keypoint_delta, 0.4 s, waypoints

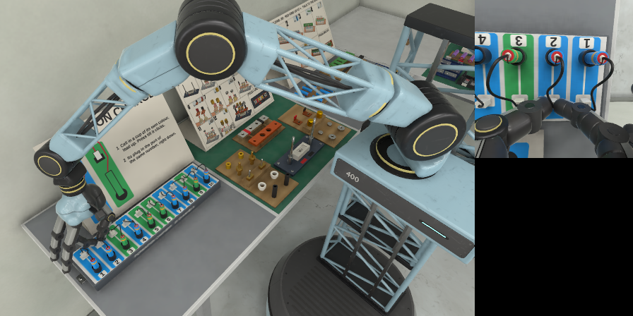R -381 847 544, 7 99 -16, -67 -7 -74, 0, tips 0 -14 175, 30 101 173, 0 9 176, -30 104 172. Base. Camera 915, 0 70 71, 100 -1 0

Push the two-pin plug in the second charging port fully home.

R500503500513500514489498487t500491501i500524483m500511502r500520485 B500500500
